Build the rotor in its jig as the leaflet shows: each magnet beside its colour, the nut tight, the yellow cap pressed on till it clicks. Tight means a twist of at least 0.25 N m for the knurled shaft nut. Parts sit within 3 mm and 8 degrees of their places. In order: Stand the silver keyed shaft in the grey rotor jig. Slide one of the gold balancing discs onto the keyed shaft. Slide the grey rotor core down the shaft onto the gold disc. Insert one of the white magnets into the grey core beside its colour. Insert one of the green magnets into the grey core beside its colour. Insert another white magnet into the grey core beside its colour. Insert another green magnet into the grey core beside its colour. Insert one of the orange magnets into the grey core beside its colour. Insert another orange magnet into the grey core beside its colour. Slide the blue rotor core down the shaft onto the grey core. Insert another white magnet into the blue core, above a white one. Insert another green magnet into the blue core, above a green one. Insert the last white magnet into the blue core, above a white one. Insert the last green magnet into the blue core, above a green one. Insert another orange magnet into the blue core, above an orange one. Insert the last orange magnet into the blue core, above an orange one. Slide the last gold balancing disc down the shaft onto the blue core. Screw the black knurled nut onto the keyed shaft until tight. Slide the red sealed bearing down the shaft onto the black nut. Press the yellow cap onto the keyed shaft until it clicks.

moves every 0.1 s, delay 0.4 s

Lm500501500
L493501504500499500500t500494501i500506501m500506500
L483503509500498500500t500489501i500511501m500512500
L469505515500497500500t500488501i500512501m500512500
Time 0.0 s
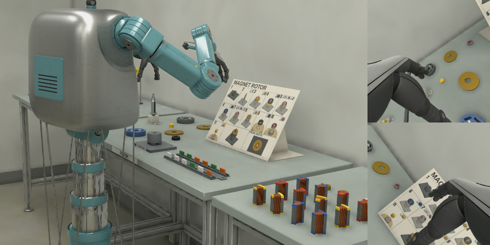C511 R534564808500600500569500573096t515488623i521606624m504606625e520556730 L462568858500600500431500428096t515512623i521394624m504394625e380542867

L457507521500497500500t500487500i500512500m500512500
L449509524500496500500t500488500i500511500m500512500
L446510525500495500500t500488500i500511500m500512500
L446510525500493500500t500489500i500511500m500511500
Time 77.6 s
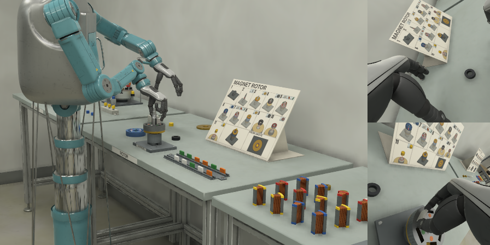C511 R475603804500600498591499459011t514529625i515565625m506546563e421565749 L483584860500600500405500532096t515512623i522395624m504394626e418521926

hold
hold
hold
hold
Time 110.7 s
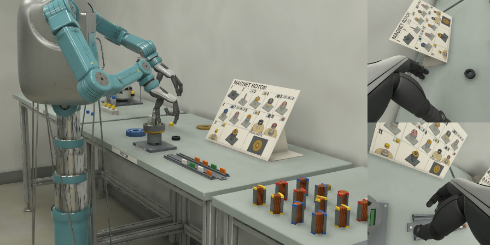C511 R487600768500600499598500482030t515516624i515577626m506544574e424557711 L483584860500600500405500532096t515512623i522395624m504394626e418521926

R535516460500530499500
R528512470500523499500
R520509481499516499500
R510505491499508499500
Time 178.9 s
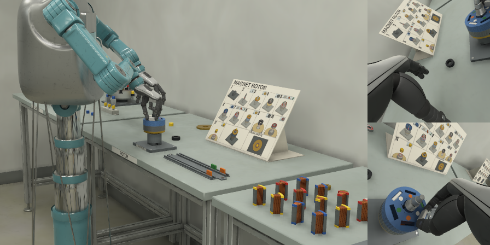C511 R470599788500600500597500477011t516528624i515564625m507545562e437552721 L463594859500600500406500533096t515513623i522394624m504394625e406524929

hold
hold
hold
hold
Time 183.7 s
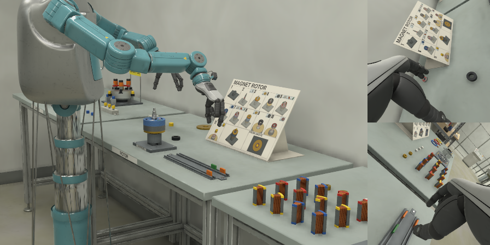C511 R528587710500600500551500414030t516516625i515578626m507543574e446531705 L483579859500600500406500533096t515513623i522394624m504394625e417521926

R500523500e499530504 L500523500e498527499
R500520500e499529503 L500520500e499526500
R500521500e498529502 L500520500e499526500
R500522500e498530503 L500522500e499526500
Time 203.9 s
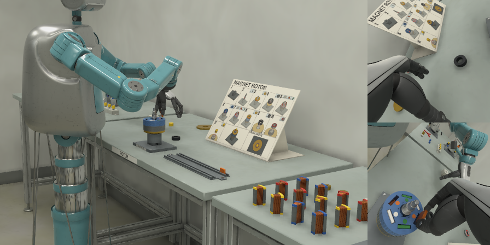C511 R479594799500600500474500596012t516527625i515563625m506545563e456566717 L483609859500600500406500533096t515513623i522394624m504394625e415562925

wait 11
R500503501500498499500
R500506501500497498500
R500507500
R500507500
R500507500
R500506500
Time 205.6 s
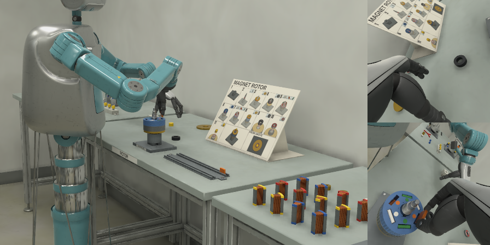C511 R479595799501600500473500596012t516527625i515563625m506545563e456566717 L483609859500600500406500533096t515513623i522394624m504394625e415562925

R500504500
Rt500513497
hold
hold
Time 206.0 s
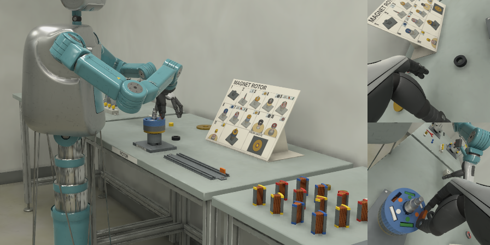C511 R479598799502600500471500596012t516527625i515563625m506545563e455567717 L483609859500600500406500533096t515513623i522394624m504394625e415562925

hold
hold
hold
hold
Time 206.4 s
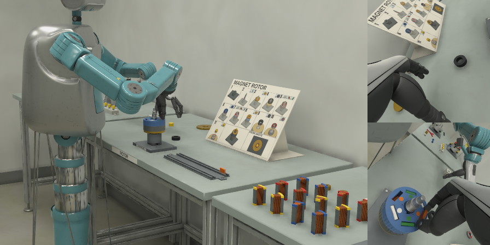C511 R479599799502600500471500596012t516527625i515563625m506545563e455568717 L483609859500600500406500533096t515513623i522394624m504394625e415562925

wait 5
R500501500t500508498i501492498
Rt500502500i500498500
Rt500499500i500501500
Rt500499500i500502500
Rt500499500i500502500
Rt500498500i500503500
R500499500t500494500i500509500m500500502
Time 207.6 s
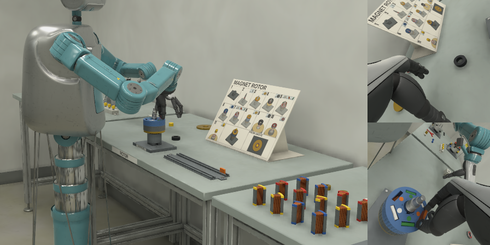C511 R479599799502600500471500596012t516526625i515563626m506545563e454568717 L483609859500600500406500533096t515513623i522394624m504394625e415562925

R500497499t500488499i500516499m500497504
R503492496500504500500t500491499m500499509
R507489489500510500500t500496500i500506500m500499507
R514492477500521500500t500501500i500500501m500501506
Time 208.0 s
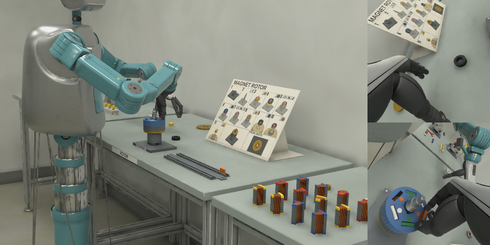C511 R479599799502600500471500596015t516524625i515565625m506545563e454568717 L483609859500600500406500533096t515513623i522394624m504394625e415562925

R520497466500530500500m500501504
R523502459500535500500
R525505457500537500500i500499500
R526507456500537500500
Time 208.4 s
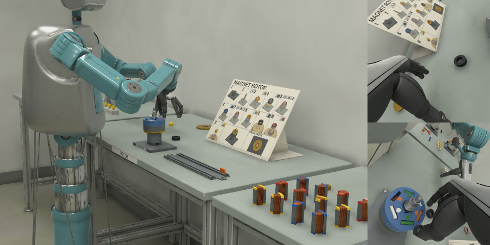C511 R481596796502600500481500598031t515515624i515579625m506543571e453567712 L483609859500600500406500533096t515513623i522394624m504394625e415562925

R526508455500537500500
R526509455500537500500
R527510455500537500500
R527511454500537500500
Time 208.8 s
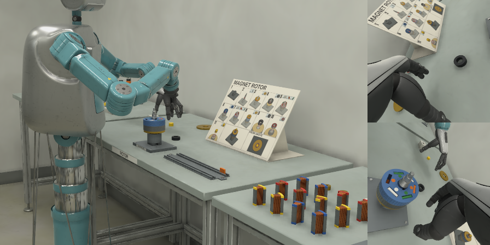C511 R490596781501600499526500597029t515516624i515578626m506544574e446567701 L483609859500600500406500533096t515513623i522394624m504394625e415562925

R527512453500537500500
R527512453500537500500
R527513453499538500500
R526513454499538500500
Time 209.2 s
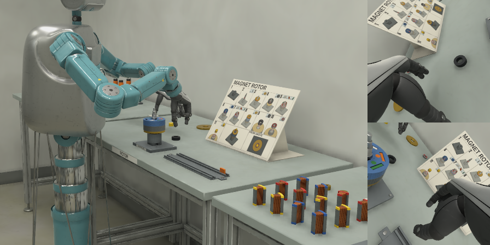C511 R501600762500600499572500570029t515516624i515577626m506544574e438567692 L483609859500600500406500533096t515513623i522394624m504394625e415562925

R526514455500537500500
R526514454500537499500e507504509
R526514454499537499500
R525513455499537500500
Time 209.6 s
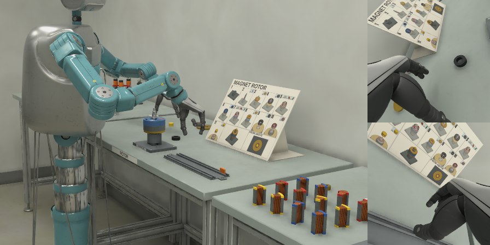C511 R512605742499600499597501522029t515516624i515577626m506544574e434568690 L483609859500600500406500533096t515513623i522394624m504394625e415562925

R524513457500537500500
R523513458499537500500
R521512461499535500500
R517510470499528500500
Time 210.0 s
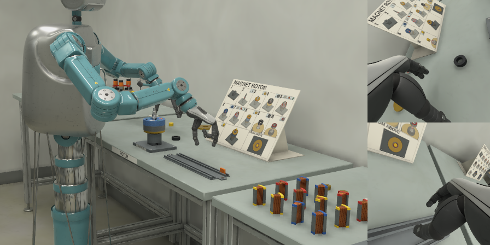C511 R524611720500600500593500462029t515516624i515577626m506544574e438571695 L483609859500600500406500533096t515513623i522394624m504394625e415562925

R512509479499520500500
R506505490499510500500
hold
hold
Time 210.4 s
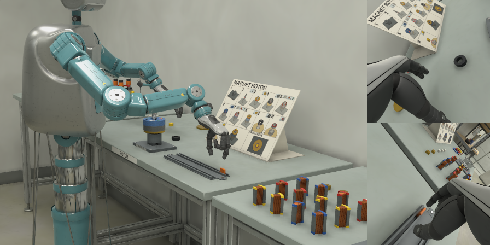C511 R533616702499600500562501422029t515516624i515577626m506544574e447569705 L483609859500600500406500533096t515513623i522394624m504394625e415562925

R500500501500500500500
hold
hold
hold
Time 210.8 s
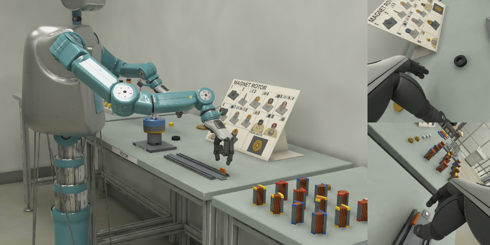C511 R535618698499600500551500414029t515516624i515577626m506544574e450568708 L483609859500600500406500533096t515513623i522394624m504394625e415562925

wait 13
R500509500500500499500t500502500i500497500
R500518500500501499500t500504500i500494500
R500520500t500504500i500494500
R500515500t500504500i500494500
R500508500t500504500i500494500
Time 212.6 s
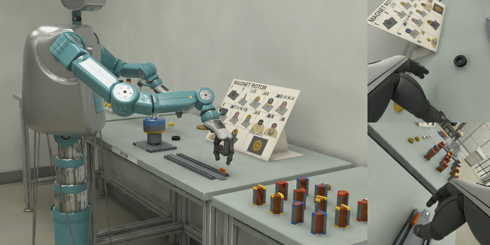C511 R535618698499600500551500414029t515516624i515577626m506544574e450568708 L483609859500600500406500533096t515513623i522394624m504394625e415562925

R500503500i500494500
Rt500504500i500494500
Rt499504500i500494500
Rt499504500i500493500
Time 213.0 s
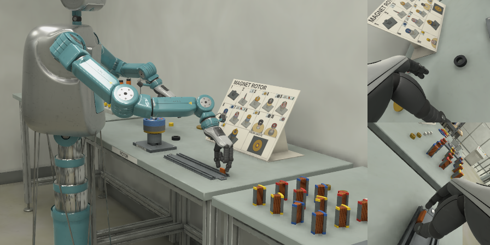C511 R535626698500600500550500414021t516521624i515570626m506544574e450570710 L483610859500600500406500533096t515513623i522394624m504394625e415562925

Rt499504500i500495500
Rt501504499i501495498
R499499500t501508498i501491497m500500497
R499494501500499500500t501512497i502488496
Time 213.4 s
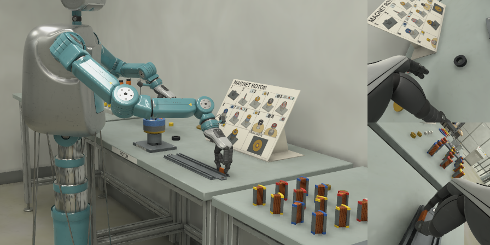C511 R535626698500600500550500414015t516524624i515564626m506544574e450570710 L483609859500600500406500533096t515513623i522394624m504394625e415562925

R498488503501497500500m500500497
R491486512501491500500t501513497i502488496m500500497e488502483
R482488523500483500500m500500497e478506476
R472489533500473500500m500500497
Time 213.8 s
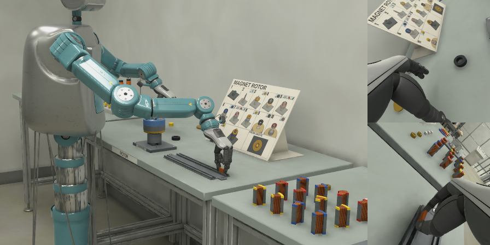C511 R535626698500600500550500414013t515525624i515562626m506544574e449570710 L483610859500600500406500533096t515513623i522394624m504394625e415562925

R466488540500467500500
R463487542500464501500m500500497
R462486541501463501500
R462485540501463501500
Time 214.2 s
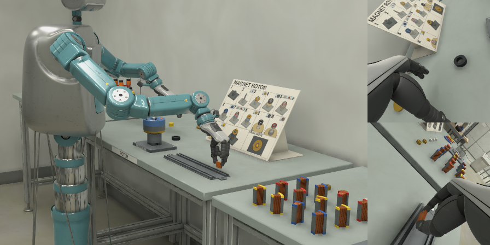C511 R530620705501600500565500424012t515525624i515561625m507544569e441573701 L483609859500600500406500533096t515513623i522394624m504394625e415562925

R462484539501463501500m500500497e481485475
R462483538500463501500
R463482538501463501500
R464481538501463501500
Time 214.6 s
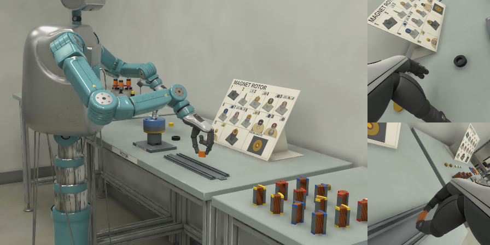C511 R517615720501600500592499460012t515525624i515561625m507544566e431573692 L483610859500600500406500533096t515513623i522394624m504394625e415562925

R464481537501462501500
R465480537501462500500
R467480537501463500500
R468481538500463501500
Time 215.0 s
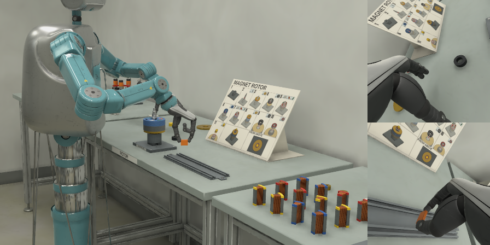C511 R501608736500600500599500512012t515525624i515561625m507544564e424566683 L483610859500600500406500533096t515513623i522394624m504394625e415562925

R469481540500463501500
R471481542501463501500
R472482543501463501500
R474485545501463500500
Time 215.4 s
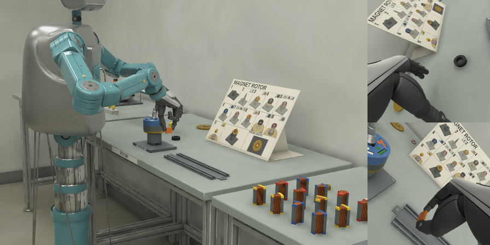C511 R486600752500600500579500561012t515525624i515561625m507544564e424562680 L483609859500600500406500533096t515513623i522394624m504394625e415562925

R476488547501463500500
R479494549500464500500
R483501548500468500500
R489510536500477501500
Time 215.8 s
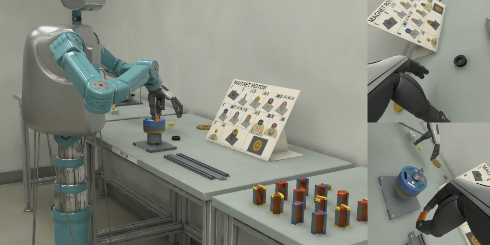C511 R472592771500600500531500595012t515525624i515561625m507544564e437563689 L483609859500600500406500533096t515513623i522394624m504394625e415562925

R494515522500486501500
R497511510501494500500
hold
hold
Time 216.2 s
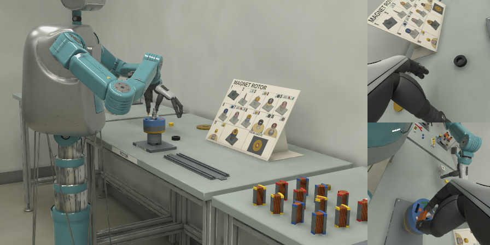C511 R465590789500600500487500599012t515525624i515561625m507544564e448566703 L483610859500600500406500533096t515513623i522394624m504394625e415562925

R500500500500500500500
hold
hold
hold
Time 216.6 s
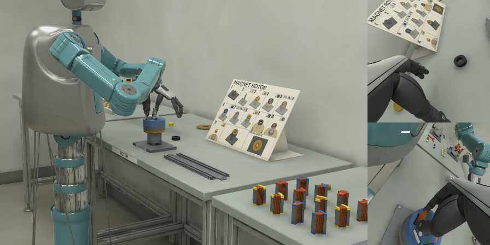C511 R463594795500600500474500597012t515525624i515561625m507544564e450568709 L483609859500600500406500533096t515513623i522394624m504394625e415562925

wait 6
Rt503513497i502489497m500501499
hold
hold
hold
hold
Rt500512497i502487496
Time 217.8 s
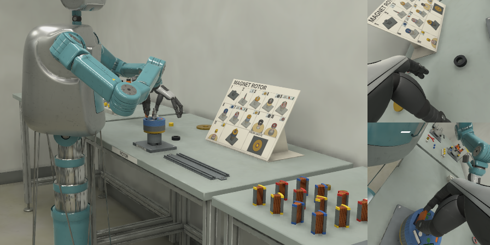C511 R463594795500600500474500597013t516526624i516561626m507545563e450568709 L483609859500600500406500533096t515513623i522394624m504394625e415562925

hold
R500503501500501499500
R500507501501501497500
R499508500
R499507500
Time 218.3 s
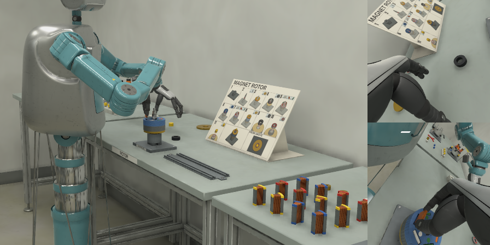C511 R463594795500600500474500597013t517526624i516562626m507545563e450568709 L483609859500600500406500533096t515513623i522394624m504394625e415562925

R500507500
R500507500
R500504500
hold
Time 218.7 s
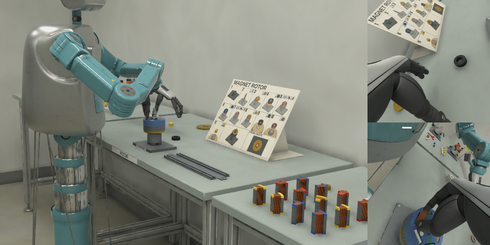C511 R463597795502600501475500597012t516526624i516562626m507545563e449569708 L483609859500600500406500533096t515513623i522394624m504394625e415562925

hold
hold
hold
hold
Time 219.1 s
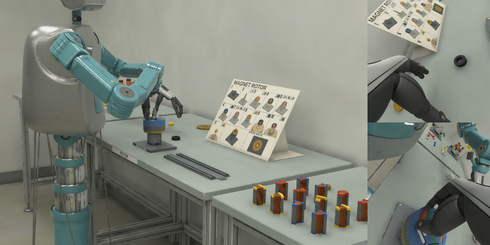C511 R463599795502600501475500597012t516526624i516562626m507545563e448570708 L483609859500600500406500533096t515513623i522394624m504394625e415562925

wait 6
R500501500t501510498i501490497 L509503506t500493501i499506501m500503500
R500502500t500504499i500496499 L519506514500499500500t500490501i499509501m500506500
Rt500499500i500501500 L531509523500498500500t500491501i500508501
Rt500499500 L539511530500497500500m500506500
Rt500499500i500503500 L545512534500496500500t500498500m500501500
R500501500t500499500i500503500 L546513535500496500500t500500501m500504500
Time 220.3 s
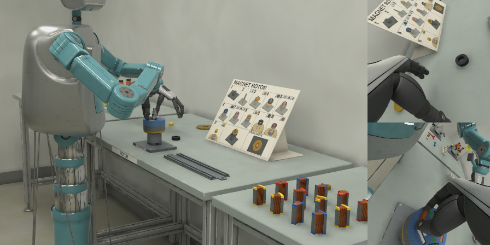C511 R463599795502600501475500597013t516525624i516562626m507545563e448570708 L487611862500600500405500532094t515507624i521400625m504396625e415562925

R500500500t500496500i500508500m500500501 L547513535500496499500
R500497500t500489500i500517500m500498504 L547512535500497499500
R500489496500502500500t499489500i499519500m500499506 L545512535500497499500
R502480489500504500500t499495500i499510500m500500506 L542512532500496499500t500500499
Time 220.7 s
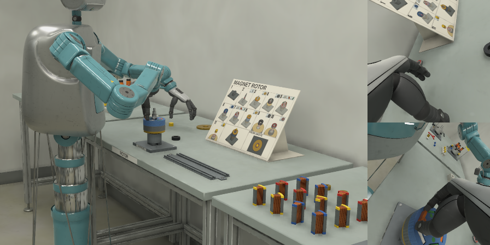C511 R463599795502600501475500597016t516523624i516562625m507545563e448570708 L502615873499600500404499528086t515502624i521403625m504401625e419563923

R505476473499511500500t499501500i499501500m499500506 L533511525
R509476459500518501500t500503500i500497500m499500505 L524508517501498500500
R517480450500524501500i500497500m500499504 L512504509
R525484447500529502500 L504501503
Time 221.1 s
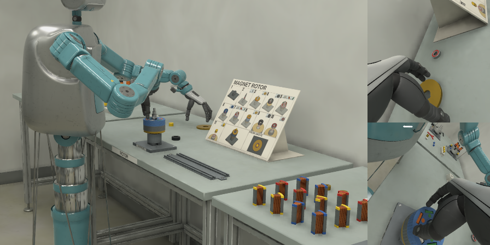C511 R463596794502600501477500597033t516514625i516580626m507544567e448570708 L522620888499600499403500524085t515503625i521403625m504403625e429565917

R531488447500532502500
R533491449500533501500
R531492450500531500500
R525490452500527500500
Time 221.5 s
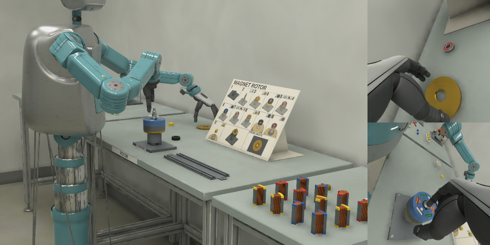C511 R469587777502600500505500600030t515516624i515578626m506544573e443563694 L530623894499600499402499521085t515503624i521403625m504404625e437565910

R517490460499520500500
R510491471499514500500
R505495484500507500500
hold
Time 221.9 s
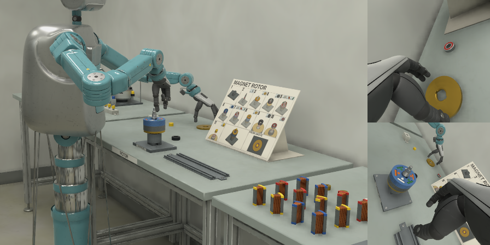C511 R482582752500600500552500585029t515516624i515577626m507543574e428553678 L530623894499600500402499521085t515503624i521403625m504404625e437565910

hold
hold
Lm500486499
Lm500483498
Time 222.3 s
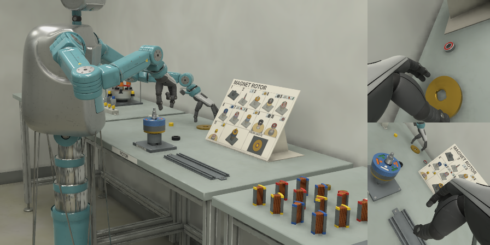C511 R485579744500600500563500578029t515516624i515577626m507543574e424549674 L530623894499600500402500521085t515503624i521403625m504404625e437565910

Lm500485498
Lm500489498
Lm500492499
Lm500493499
hold
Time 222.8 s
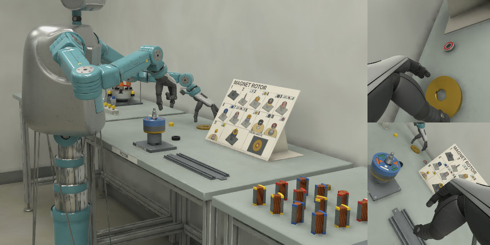C511 R485579744500600500563500578029t515516624i515577626m507543574e424549674 L530623894499600500402499521092t515503624i521403625m504390624e437565910

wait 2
L500507500500500499500
L500513500
L500514500500500499500
L500510499
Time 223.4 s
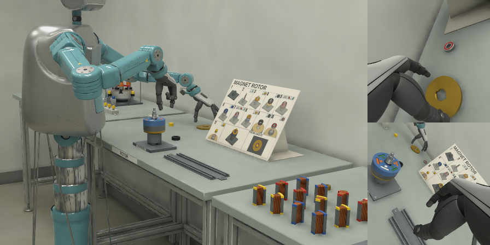C511 R485579744500600500563500578029t515516624i515577626m507543574e424549674 L530623894499600500402500521096t515503624i521403625m504379622e437565910

L500509500
L500508500
hold
hold
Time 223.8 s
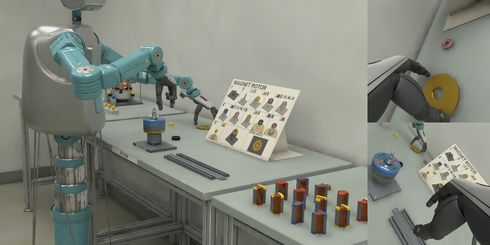C511 R485580745500600500563500578029t515516624i515577626m507543574e424549674 L530627894501600500402501521096t515503624i521403625m504379622e437567909

Lt502488501i500507500
Lt503479501i500513501
hold
hold
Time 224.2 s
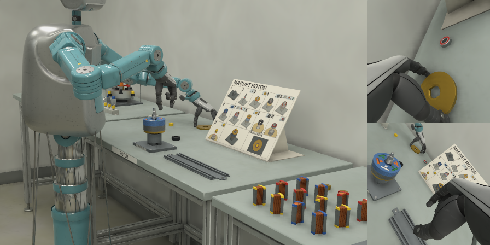C511 R485579744500600500563500578029t515516624i515577626m507543574e424549674 L530629894500600500402500521096t515502624i522403625m504379622e437568908

Li499513501
Lt502483500
hold
Li499515502
hold
Li499516502
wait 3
L501500500
L501499500
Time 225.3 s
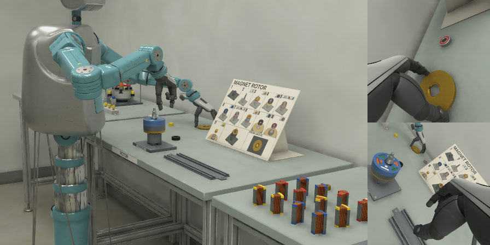C511 R485579744500600500563500578029t515516624i515577626m507543574e424549674 L530629894500600500402500521095t516499624i522401625m504379622e437568908

L501497500
L500494500
L500489500
L500482500
L501478500
L501482499
hold
